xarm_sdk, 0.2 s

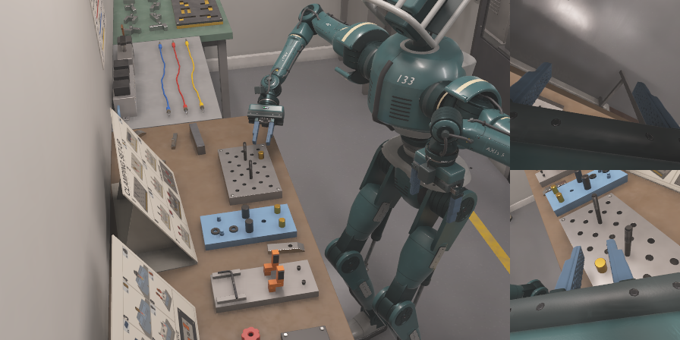R 370 -273 89, 58 69 -43, 77 -64 0, 32. L 269 351 226, 0 0 -100, 0 100 0, 110. Base. Camera 1127 1121 1108, -38 -72 -58, -87 48 -3
right.set_servo_cartesian([369.8, -273.4, 88.6, 179.6, -64.7, 50.3])
right.set_gripper_position(246)
left.set_servo_cartesian([268.7, 351.4, 225.9, -180.0, 0.0, -180.0])
left.set_gripper_position(850)
base.move(0.0, 0.0, 0.0)

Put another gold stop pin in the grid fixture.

right.set_servo_cartesian([369.4, -273.8, 116.4, 179.8, -60.7, 50.7])
right.set_gripper_position(259)
left.set_servo_cartesian([268.8, 351.4, 225.9, -180.0, 0.0, -180.0])
